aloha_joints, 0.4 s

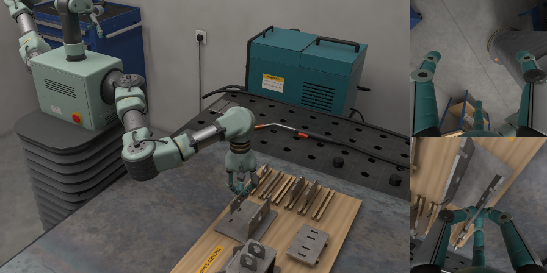R joints 95 140 -81 108 -138 125 13, -9 -665 109, 0 -8 -100, 1 100 -8, 1, tips 0 -12 146, 4 4 145, -6 4 144. L joints 136 56 -97 113 -106 138 -82, 347 289 330, 0 0 -100, 0 -100 0, 142, tips 0 82 147, 71 -41 147, -71 -41 147. Torso joints 328. Base. Camera -881 -1075 911, 72 44 -54, 53 -85 0
[2.376, 0.986, -1.696, 1.975, -1.853, 2.417, -1.427, 1.00, 0.000, 0.082, 0.147, 0.071, -0.041, 0.147, -0.071, -0.041, 0.147, 1.664, 2.447, -1.415, 1.881, -2.415, 2.189, 0.223, 0.01, 0.000, -0.012, 0.146, 0.004, 0.004, 0.145, -0.006, 0.004, 0.144, 0.328, 0.000, 0.000, 0.000]

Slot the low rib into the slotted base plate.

[2.375, 0.986, -1.697, 1.974, -1.854, 2.417, -1.428, 1.00, 0.000, 0.082, 0.147, 0.071, -0.041, 0.147, -0.071, -0.041, 0.147, 1.710, 2.521, -1.492, 1.915, -2.425, 2.128, 0.220, 0.13, 0.000, 0.009, 0.132, -0.020, -0.012, 0.123, 0.017, -0.011, 0.124, 0.328, 0.000, 0.000, 0.000]
